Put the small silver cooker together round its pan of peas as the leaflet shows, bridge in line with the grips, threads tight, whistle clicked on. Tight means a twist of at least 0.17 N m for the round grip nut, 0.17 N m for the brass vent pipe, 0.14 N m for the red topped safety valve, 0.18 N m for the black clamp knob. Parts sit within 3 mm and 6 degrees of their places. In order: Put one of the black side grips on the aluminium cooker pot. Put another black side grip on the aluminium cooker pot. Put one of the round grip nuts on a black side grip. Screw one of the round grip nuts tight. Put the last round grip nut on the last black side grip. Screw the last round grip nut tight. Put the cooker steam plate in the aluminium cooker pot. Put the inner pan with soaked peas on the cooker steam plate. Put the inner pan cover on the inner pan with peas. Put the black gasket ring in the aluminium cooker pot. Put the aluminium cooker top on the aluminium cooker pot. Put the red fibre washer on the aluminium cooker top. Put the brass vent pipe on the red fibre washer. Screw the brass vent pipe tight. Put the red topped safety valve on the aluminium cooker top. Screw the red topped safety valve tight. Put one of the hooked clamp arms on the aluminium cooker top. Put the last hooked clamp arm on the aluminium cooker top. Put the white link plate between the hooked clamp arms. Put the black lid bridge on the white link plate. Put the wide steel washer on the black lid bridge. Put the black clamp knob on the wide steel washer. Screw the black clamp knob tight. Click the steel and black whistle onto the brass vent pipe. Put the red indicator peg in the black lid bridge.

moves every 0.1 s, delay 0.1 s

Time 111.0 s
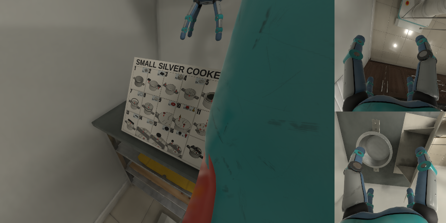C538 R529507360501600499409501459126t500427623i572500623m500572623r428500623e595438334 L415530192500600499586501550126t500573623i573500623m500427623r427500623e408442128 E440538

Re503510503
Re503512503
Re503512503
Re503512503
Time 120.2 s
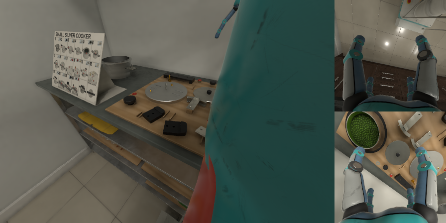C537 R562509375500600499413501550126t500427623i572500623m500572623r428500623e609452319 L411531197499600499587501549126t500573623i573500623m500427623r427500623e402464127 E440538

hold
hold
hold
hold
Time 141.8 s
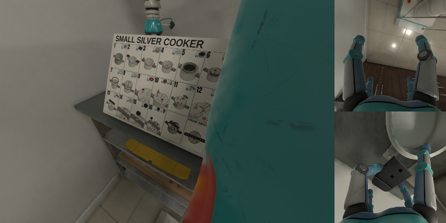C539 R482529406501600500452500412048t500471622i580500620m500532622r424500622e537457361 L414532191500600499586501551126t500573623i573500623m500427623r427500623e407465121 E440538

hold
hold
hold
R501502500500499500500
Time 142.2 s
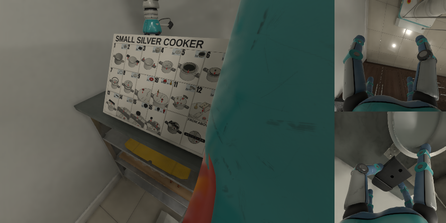C539 R481529407501600501452501412048t500471622i581500620m500532622r424500622e535458361 L414532191500600499586501551126t500573623i573500623m500427623r427500623e407465121 E440538

R502507501
R504511501500499500500
R505514502500498500500
R506516502500497500500
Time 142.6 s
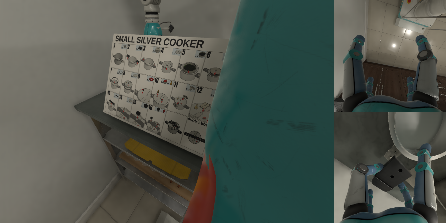C539 R482533407501600501454501411048t500471622i581500620m500532622r424500622e535459362 L414532191500600499586501551126t500573623i573500623m500427623r427500623e407465121 E440538

R506516501
R504516501e497505500
R501516500
R500513500500499500500
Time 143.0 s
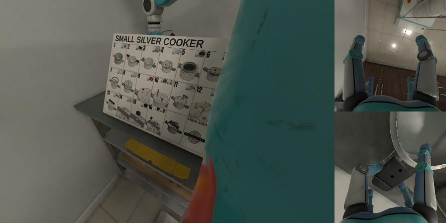C539 R484541408501600501456501410048t500471622i581500620m500532622r424500622e534462362 L414532191500600499586501551126t500573623i573500623m500427623r427500623e407465121 E440538

R501510500
R501505500
R501500500
hold
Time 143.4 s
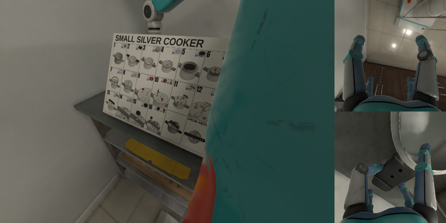C539 R484545408501600500456501410048t500471622i581500620m500532622r424500622e533465362 L414532191500600499586501551126t500573623i573500623m500427623r427500623e407465120 E440538

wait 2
R502499500
R503500501
R502501501
R501501501
R500501500
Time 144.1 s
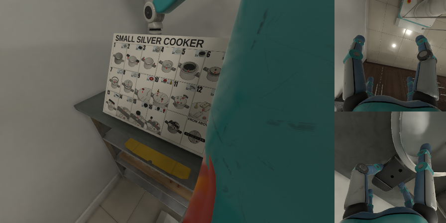C539 R485546408501600500456501410048t500471622i581500620m500532622r424500622e533465362 L414532191500600499586501551126t500573623i573500623m500427623r427500623e407465121 E440538

R500501500
R500501500
R501502500
R501502500
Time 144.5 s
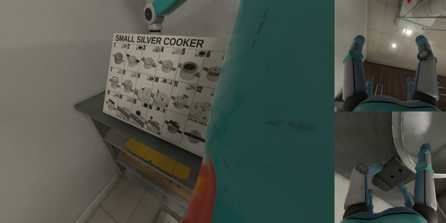C539 R484547409501600500456501410048t500471622i581500620m500532622r424500622e533466362 L414532191500600499586501551126t500573623i573500623m500427623r427500623e407465121 E440538

R501501500
R500501499
R500501499
R500502500
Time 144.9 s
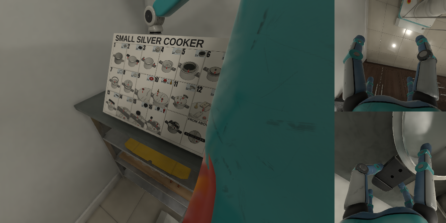C539 R485549409501600500456501410048t500471622i581500620m500532622r424500622e532467362 L414532191500600499586501551126t500573623i573500623m500427623r427500623e407465121 E440538

R500502500
R501498500
R501498500
hold
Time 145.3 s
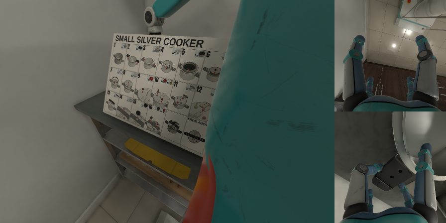C539 R484549409501600500456501410048t500471622i582500620m500532622r424500622e532468362 L414532191500600499586501551126t500573623i573500623m500427623r427500623e407465121 E440538

hold
hold
hold
hold
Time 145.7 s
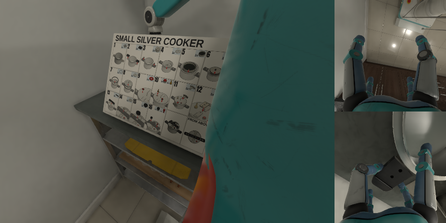C539 R484549409501600500456501410048t500471622i582500620m500532622r424500622e532468362 L414532191500600499586501551126t500573623i573500623m500427623r427500623e407465121 E440538

R501497499500499500500
R501496498500498500500
hold
hold
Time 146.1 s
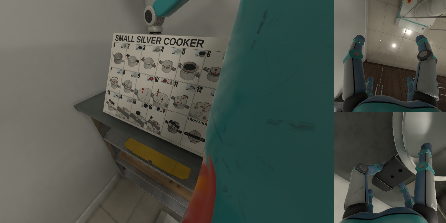C539 R485549409502600500458501409048t500471622i582500620m500532622r424500622e532467362 L414532191500600499586501551126t500573623i573500623m500427623r427500623e407465121 E440538

R501499500
R501500500
R501501500
R500501500
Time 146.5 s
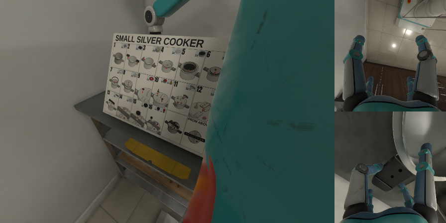C539 R485549408501600500458501409048t500471622i582500619m500532622r424500622e533467362 L414532191500600499586501551126t500573623i573500623m500427623r427500623e407465121 E440538

R500502499
R501498499
R501498500
hold
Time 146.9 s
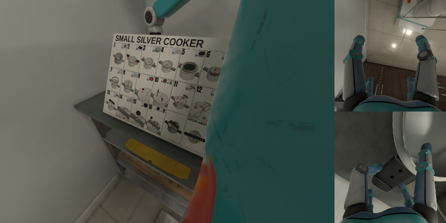C539 R485549409501600500458501409048t500471622i582500619m500532622r424500622e532468362 L414532191500600499586501551126t500573623i573500623m500427623r427500623e407465121 E440538

hold
hold
hold
R500498498
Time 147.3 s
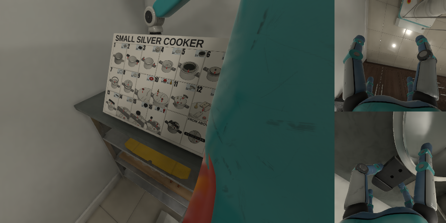C539 R485549409501600500458501409048t500471622i582500619m500532622r424500622e532468362 L414532191500600499586501551126t500573623i573500623m500427623r427500623e407465121 E440538

R500498497
hold
hold
hold
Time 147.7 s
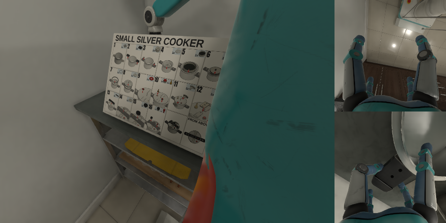C539 R484549408501600500458501409048t500471622i582500619m500532622r424500622e533467362 L414532191500600499586501551126t500573623i573500623m500427623r427500623e407465121 E440538

hold
R501499500
R501500500
R501501499
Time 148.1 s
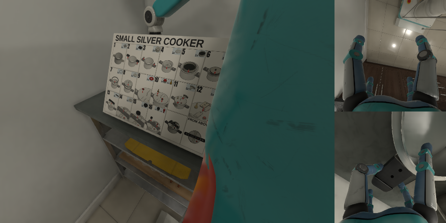C539 R484549408501600500458501409048t500471622i582500619m500532622r424500622e533467362 L414532191500600499586501551126t500573623i573500623m500427623r427500623e407465121 E440538

R501501499
hold
hold
R501499500
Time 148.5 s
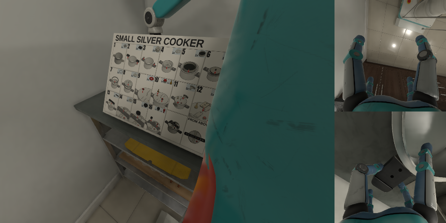C539 R484550408501600500458501409048t500471622i582500619m500532622r424500622e533468362 L414532191500600499586501551126t500573623i573500623m500427623r427500623e407465120 E440538

R501500500
R501500499
R501500499
R502500500
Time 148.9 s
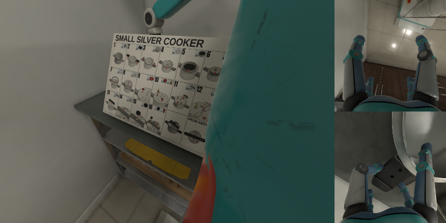C539 R484551408501600500458501409048t500471622i582500619m500532622r424500622e532468362 L414532191500600499586501551126t500573623i573500623m500427623r427500623e407465121 E440538

R501500500
R501501499
hold
R501500499
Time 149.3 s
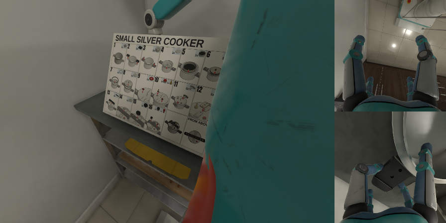C539 R484552408501600500458501409048t500471622i582500619m500532622r424500622e532469362 L414532191500600499586501551126t500573623i573500623m500427623r427500623e407465121 E440538

R501500500
R502501500
hold
hold
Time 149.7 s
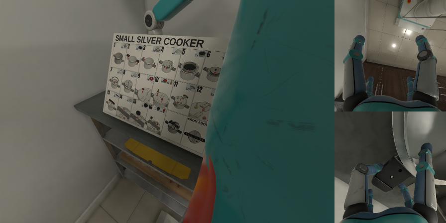C539 R484552408501600500458501409048t500471622i582500619m500532622r424500622e532469362 L414532191500600499586501551126t500573623i573500623m500427623r427500623e407465121 E440538

hold
R502500500
hold
hold
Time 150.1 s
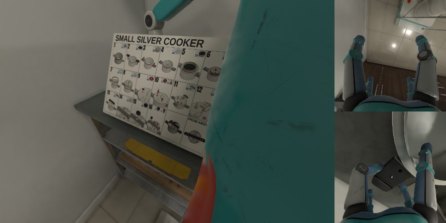C539 R484553408501600500458501409048t500471622i582500619m500532622r424500622e532470362 L414532191500600499586501551126t500573623i573500623m500427623r427500623e407465121 E440538

R502499499
R502500499
hold
hold
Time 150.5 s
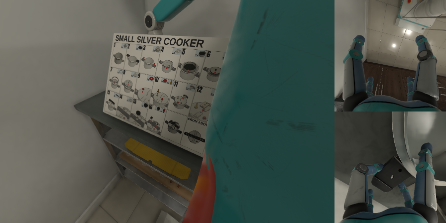C539 R484553408501600500458501409048t500471622i582500619m500532622r424500622e532470362 L414532191500600499586501551126t500573623i573500623m500427623r427500623e407465121 E440538

R502499500
hold
R502500500
hold
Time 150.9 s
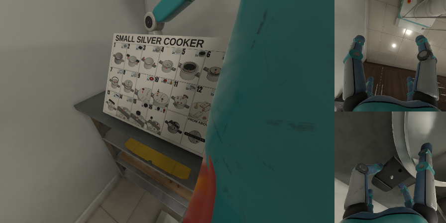C539 R484553408501600500458501409048t500471622i582500619m500532622r424500622e532470362 L414532191500600499586501551126t500573623i573500623m500427623r427500623e407465121 E440538

hold
R502499500
hold
R502500500
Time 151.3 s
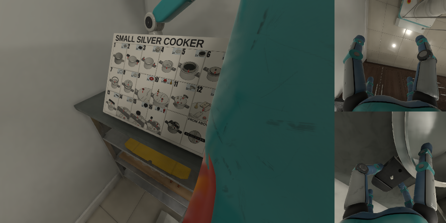C539 R484554408501600500458501409048t500471622i582500619m500532622r424500622e532470362 L414532191500600499586501551126t500573623i573500623m500427623r427500623e407465121 E440538

hold
hold
R502499500
R502500500
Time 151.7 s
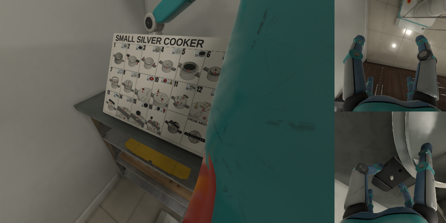C539 R484554408501600500458501409048t500471622i582500619m500532622r424500622e532471362 L414532191500600499586501551126t500573623i573500623m500427623r427500623e407465121 E440538

hold
hold
R502500500
hold
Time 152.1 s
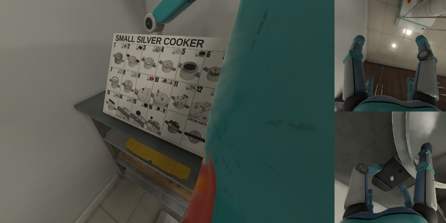C539 R484555408501600500458501409048t500471622i582500619m500532622r424500622e531471362 L414532191500600499586501551126t500573623i573500623m500427623r427500623e407465121 E440538

hold
R502499500
R502500500
hold
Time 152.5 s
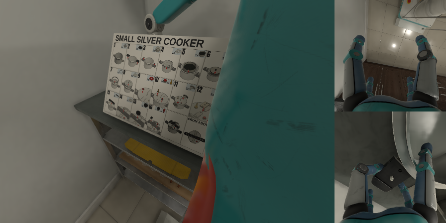C539 R484555408501600500458501409048t500471622i582500619m500532622r424500622e531471362 L414532191500600499586501551126t500573623i573500623m500427623r427500623e407465121 E440538

hold
R502500500
hold
R501501500
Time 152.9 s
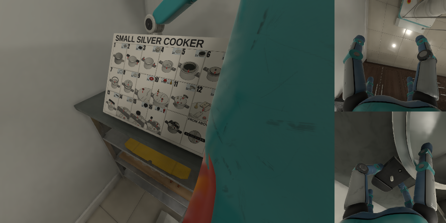C539 R484555408501600500458501409048t500471622i582500619m500532622r424500622e531471362 L414532191500600499586501551126t500573623i573500623m500427623r427500623e407465121 E440538

hold
R501501500
hold
hold
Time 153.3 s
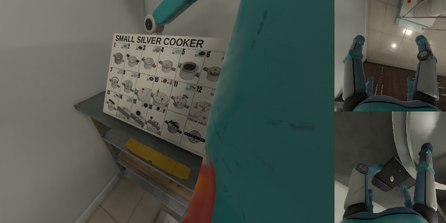C539 R484555408501600500458501409048t500471622i583500619m500532622r424500622e531472362 L414532191500600499586501551126t500573623i573500623m500427623r427500623e407465121 E440538

R501500500
R501499500
R502499500
R502498499
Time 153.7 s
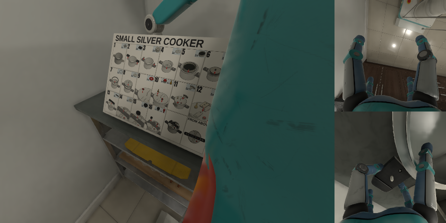C539 R484555408501600500458501409048t500471622i583500619m500532622r424500622e531471362 L414532191500600499586501551126t500573623i573500623m500427623r427500623e407465121 E440538

R501497499
R501499500
hold
R501500500
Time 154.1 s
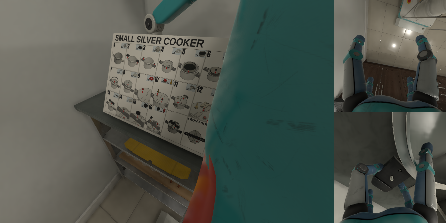C539 R484555408501600500458501409048t500471622i583500619m500532622r424500622e531471362 L414532191500600499586501551126t500573623i573500623m500427623r427500623e407465120 E440538

R500501500
hold
R501501500
hold
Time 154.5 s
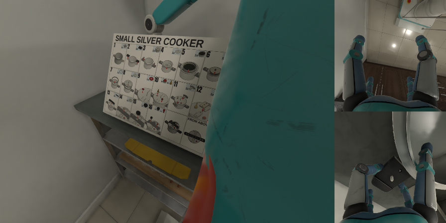C539 R484555408501600500458501409048t500471622i583500619m500532622r424500622e531472362 L414532191500600499586501551126t500573623i573500623m500427623r427500623e407465121 E440538

hold
hold
R501500500
R501499499
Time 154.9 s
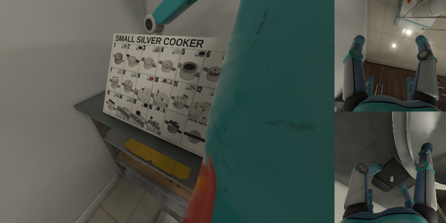C539 R484555408501600500458501409048t500471622i583500619m500532622r424500622e531472362 L414532191500600499586501551126t500573623i573500623m500427623r427500623e407465121 E440538

R500498500
hold
R500499501
R500500501
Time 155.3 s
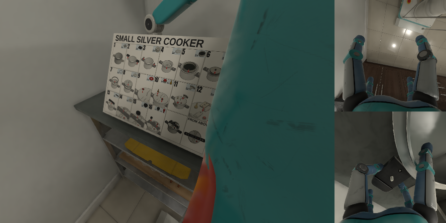C539 R484555408502600500458501409048t500471622i583500619m500532622r424500622e531471362 L414532191500600499586501551126t500573623i573500623m500427623r427500623e407465121 E440538

hold
R500501500
R500500501
R500499502
R500499501
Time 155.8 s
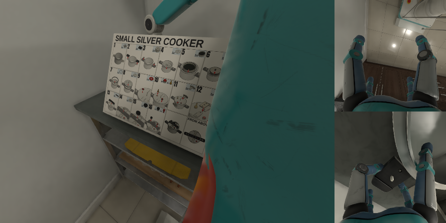C539 R484555408501600500458501409048t500471622i583500619m500532622r424500622e531472362 L414532191500600499586501551126t500573623i573500623m500427623r427500623e407465121 E440538

hold
R501500500
hold
R500501500
R501500501
R502499501
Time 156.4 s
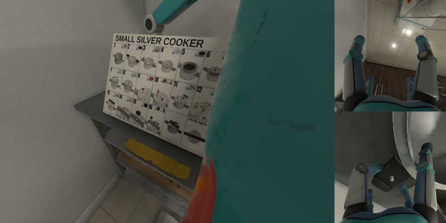C539 R484555408501600500458501409048t500471622i583500619m500532622r424500622e531472362 L414532191500600499586501551126t500573623i573500623m500427623r427500623e407465121 E440538

R501499500
hold
R501500500
R501501500
hold
R502500500
R503499499
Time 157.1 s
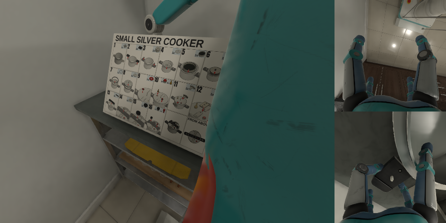C539 R484555408501600500458501409048t500471622i583500619m500532622r424500622e531472362 L414532191500600499586501551126t500573623i573500623m500427623r427500623e407465121 E440538

hold
R503498499
R502498499
hold
R501499499
R500500499
hold
R501501499
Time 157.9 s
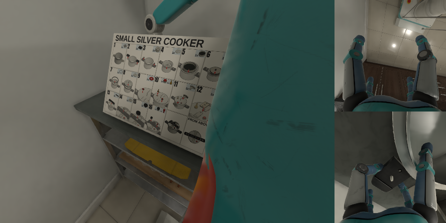C539 R485555408501600500458501409048t500471622i583500619m500532622r424500622e532471362 L414532191500600499586501551126t500573623i573500623m500427623r427500623e407465121 E440538

R501500498
R500499497
R500499499
R500499500
R500500500
